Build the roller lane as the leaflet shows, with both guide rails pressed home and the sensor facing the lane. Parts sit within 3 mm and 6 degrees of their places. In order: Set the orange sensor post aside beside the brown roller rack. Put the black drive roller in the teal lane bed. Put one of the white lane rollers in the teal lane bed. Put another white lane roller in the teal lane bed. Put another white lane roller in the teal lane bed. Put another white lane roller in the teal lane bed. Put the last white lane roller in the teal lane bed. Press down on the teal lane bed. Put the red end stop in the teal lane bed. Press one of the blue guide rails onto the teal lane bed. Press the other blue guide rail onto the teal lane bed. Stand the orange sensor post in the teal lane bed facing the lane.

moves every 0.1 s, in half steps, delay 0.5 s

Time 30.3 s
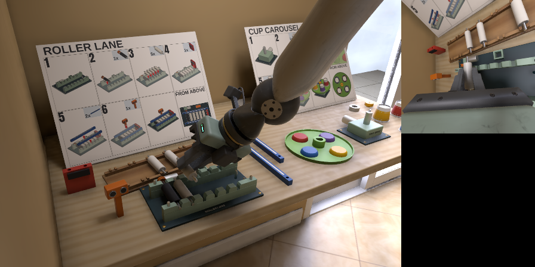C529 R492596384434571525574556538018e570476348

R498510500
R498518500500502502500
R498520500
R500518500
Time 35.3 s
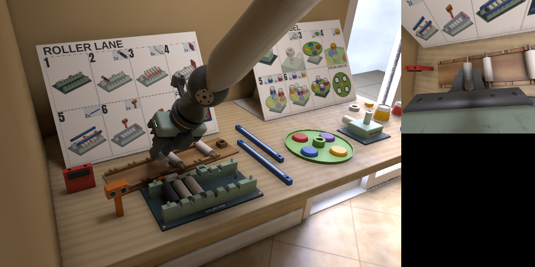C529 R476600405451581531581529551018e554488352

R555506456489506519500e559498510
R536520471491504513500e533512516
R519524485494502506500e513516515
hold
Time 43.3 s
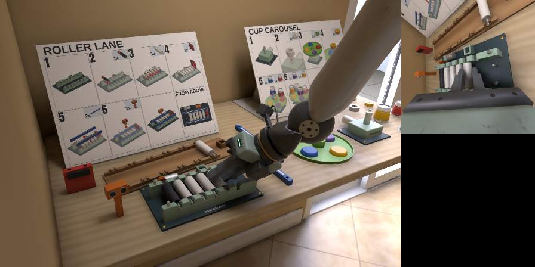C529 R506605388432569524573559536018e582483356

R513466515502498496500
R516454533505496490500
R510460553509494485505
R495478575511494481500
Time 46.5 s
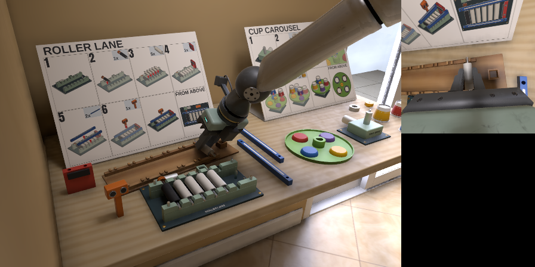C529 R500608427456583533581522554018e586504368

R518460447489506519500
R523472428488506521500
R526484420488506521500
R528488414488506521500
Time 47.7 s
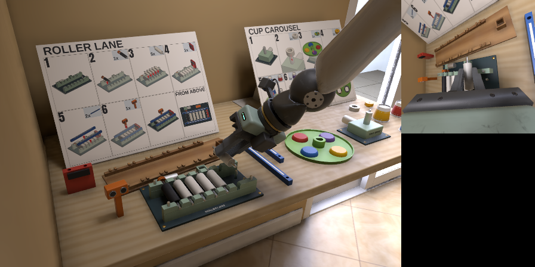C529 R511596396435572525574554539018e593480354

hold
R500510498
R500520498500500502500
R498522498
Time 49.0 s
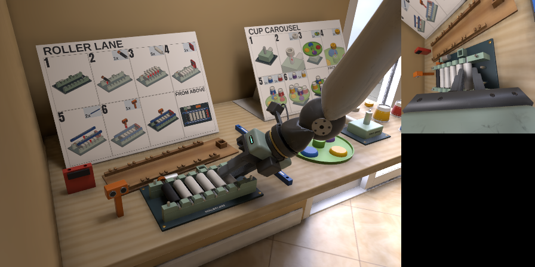C529 R512605391431569524572559536018e589484357

R500502502
R506492504
R508476505500498502500
R498462506506488502500
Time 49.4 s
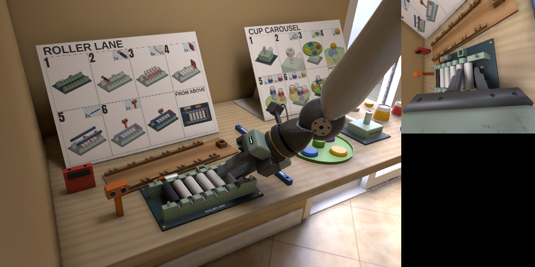C529 R512605391432569524572559536027e588484357

R482458505512476499511e546498497
R460468503514470497500e535512507
R446482500516468499500e509522517
R436490497516466499500e485522519
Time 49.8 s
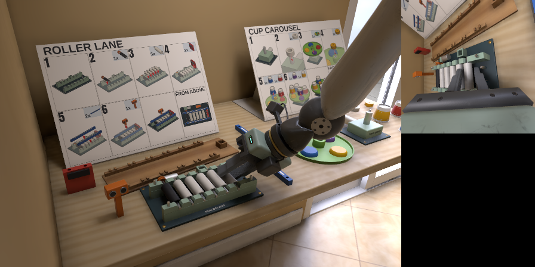C529 R513604391432569524573559536027e589483357

R434492497516466499500e459512511
R433494495516468499500
R433494495516468499500
R435492495516468499500
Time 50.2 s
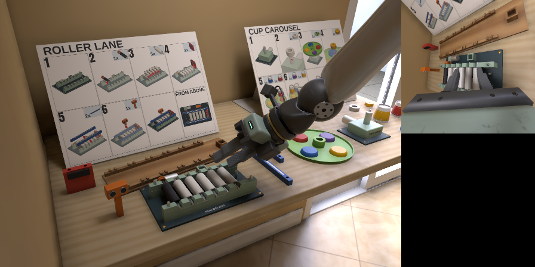C529 R510597393430568519568556548038e597483356

R435492495516468499500
R435494495516466499500
R436494497514468497500
R434494497514468497500
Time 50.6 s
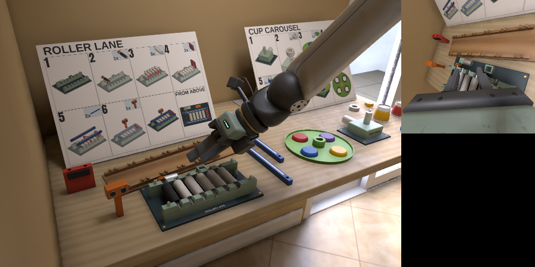C529 R494595392427567508551547572038e589486359

R433492495516468499500
R435494495516468499500
R435494495516468499500
R433494495516468499500
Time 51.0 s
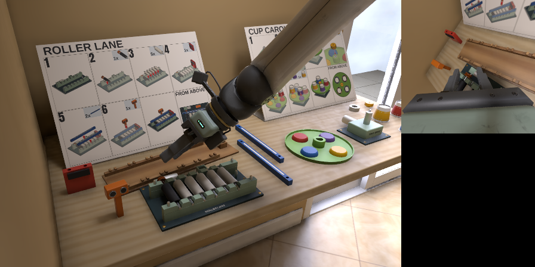C529 R480593391427568497531537588038e573486357

R436494497516468499500
R436494497516468499500
R435494495516468499500
R433494495516468499500
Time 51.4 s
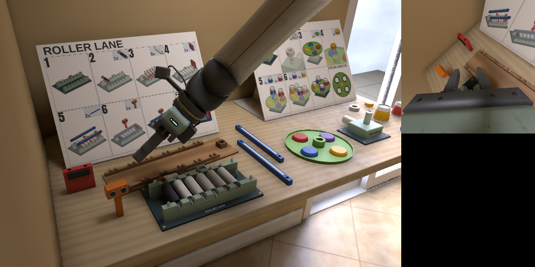C529 R465592390430570487508526596038e558490355

R435496495516468499500e436546481
R442506496514470499500e436556481
R450514496514474499500e445558484
R472512498508484499500e467538490
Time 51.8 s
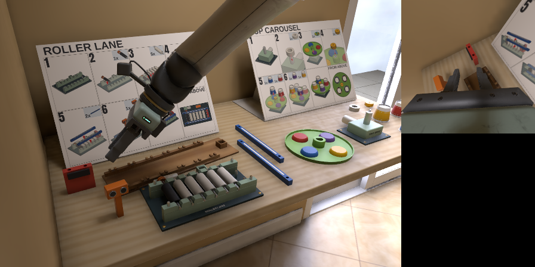C529 R451590389435573479484514598038e546496353

hold
R500500502
hold
R500504500
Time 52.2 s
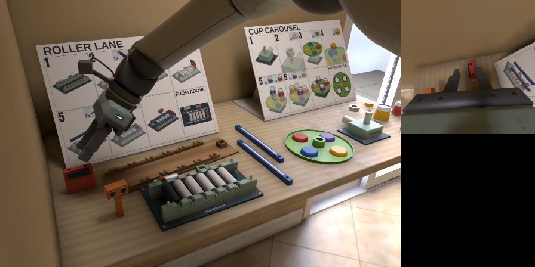C529 R437590388442576472460503592038e532507349

R502524500e492510495
R500544500502502502500e488518497
R498548500
R502536500500500500500
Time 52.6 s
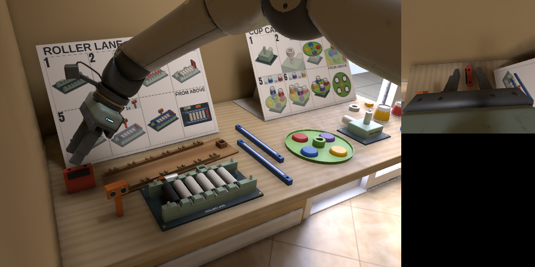C529 R433592388444578471454500589038e528512348

R500520500
R500508500
hold
hold
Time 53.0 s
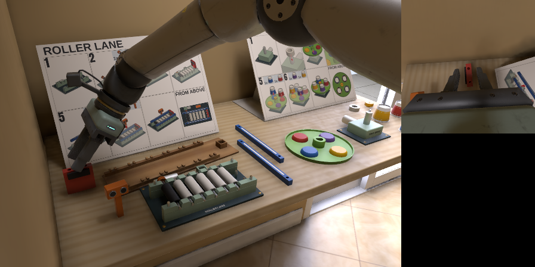C529 R433597388444578471454499589038e526514348

R500500500500500500470
hold
hold
hold
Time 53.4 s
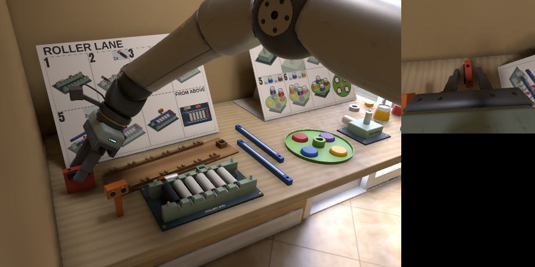C529 R433602388444578471454499589038e526517348

R500496500
R500484500
R502470500500502500500
R516460501500514500500
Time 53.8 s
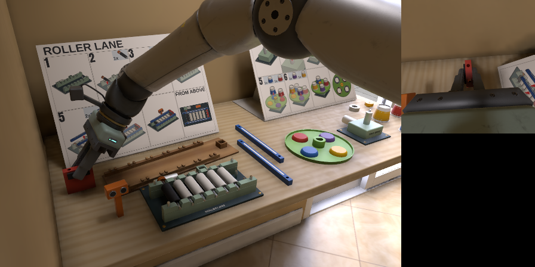C529 R433602388444578471454499589017e526517348

R534458503500528500500
R554468504500534500500
R567482505500534500500
R571490505500534500500
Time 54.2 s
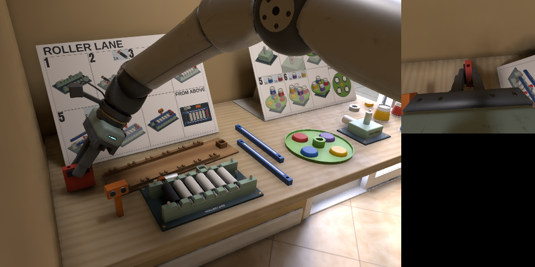C529 R433601388444577471454499589017e526516348

R571492505500536498500
R569494505500536498500
R569494505498534500500
R571494507498534500500
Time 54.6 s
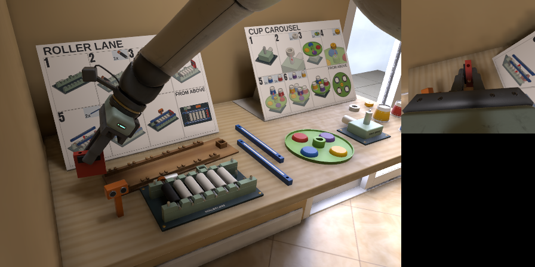C529 R440592388439577482471499596017e532500345

R571492507500536500500
R569492505500536500500
R569496505500534500500e591486531
R556502502498526498500e619516559
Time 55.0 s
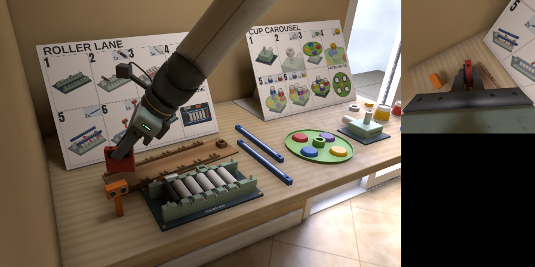C529 R456591389437577499498499600017e543485343

R544500501498520498500e617536566
R534494501500518500500
R533490506502518502500
R546492505500524502500
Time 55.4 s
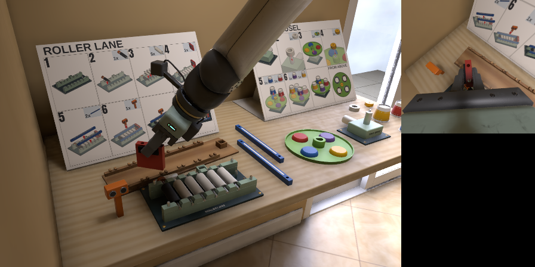C529 R473589391439577518528499596017e556477343

R563494505500532502500
R569492505500536500500
R569494505498536500500
R569494505500536500500e541494491
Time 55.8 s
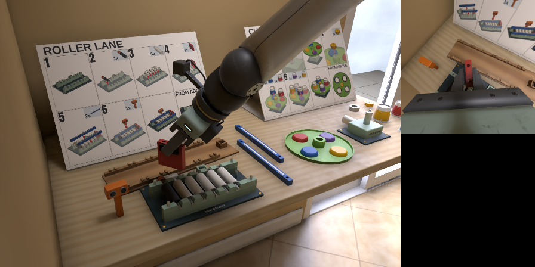C529 R482588391443578527542499591017e579482355

R571494505500536500500e537494489
R569496505500536498500e529490488
R567502505500534498500e523492490
R556514504500528500500
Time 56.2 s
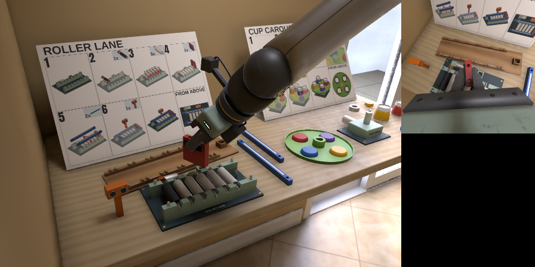C529 R497586392451577541564500577017e593484357

R540524503500522500500
R520520503500514500500
R506508502
hold
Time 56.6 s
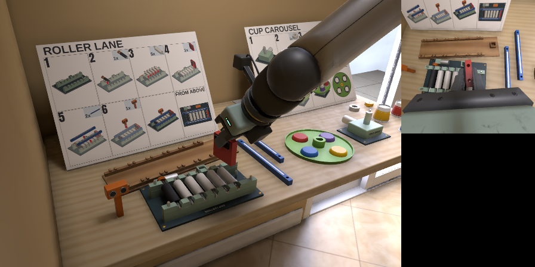C529 R512585393464577552582500557017e601482354

hold
R500508500
R500518498498500498500
R500524498
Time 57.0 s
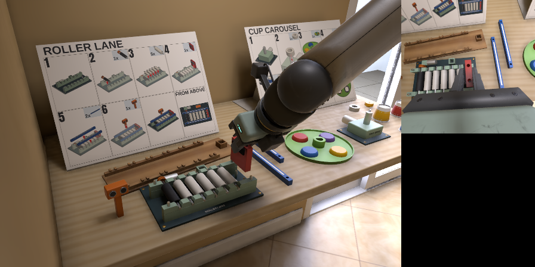C529 R519589394472577557590500544017e604484355

R500524500
R500522500
R500522500
R500514500
hold
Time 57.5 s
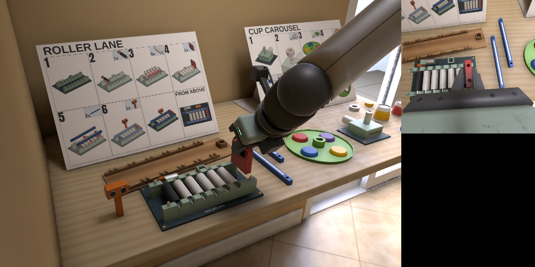C529 R520591394472578556590500544017e604485356

hold
R500510500
R500520500
R500520500
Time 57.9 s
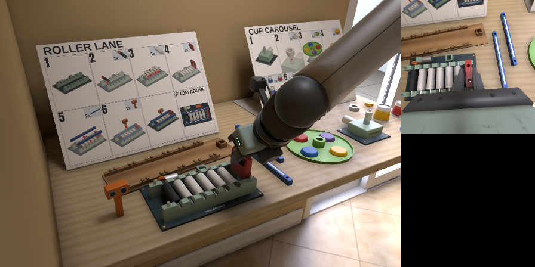C529 R520596394472578556590500545017e603489359

R500514500
R500508500
hold
R500504500
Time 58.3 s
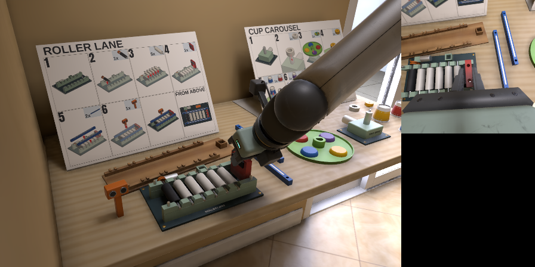C529 R520598394472578556590500544017e603491360

hold
R500504500498500500512
hold
hold
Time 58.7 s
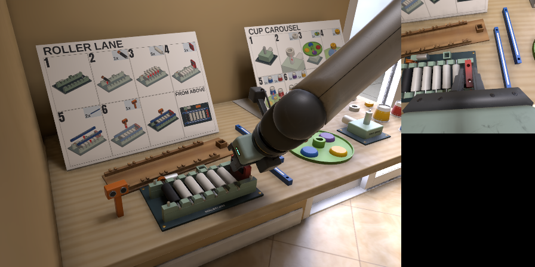C529 R520600394472578556590500545017e602493362

hold
R500498500
R500486500e506492496
R500468500
R507448508
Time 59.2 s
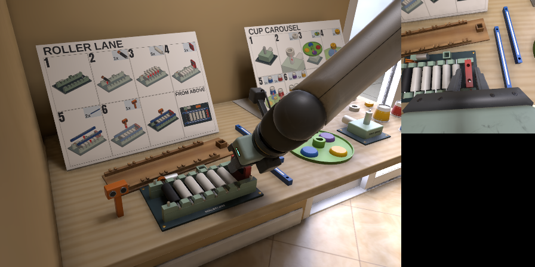C529 R520601394472578556590500544029e603494362

R516438521500500500497
R533464546e526468470
R549502569498500498500e535502491
R556528576
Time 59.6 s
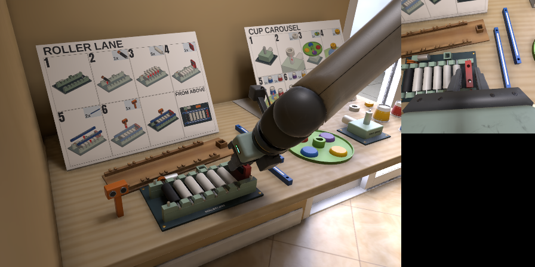C529 R520600394472578556590500545029e603493362

R553536570
R544540557498500500500
R531540540
R513526519
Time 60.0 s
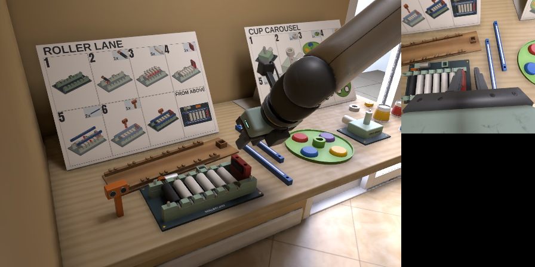C529 R525590401472578556590500544026e606483355

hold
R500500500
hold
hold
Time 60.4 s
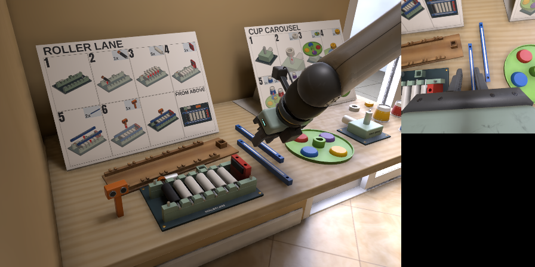C529 R535598415473579554589500545026e612489357

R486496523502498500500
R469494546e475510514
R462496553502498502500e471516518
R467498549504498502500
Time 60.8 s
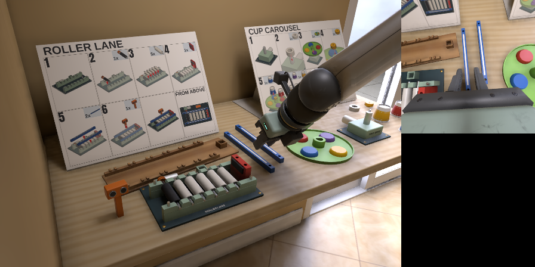C529 R536600417473579554589500545026e614492358

R480500530
R493500511
hold
hold
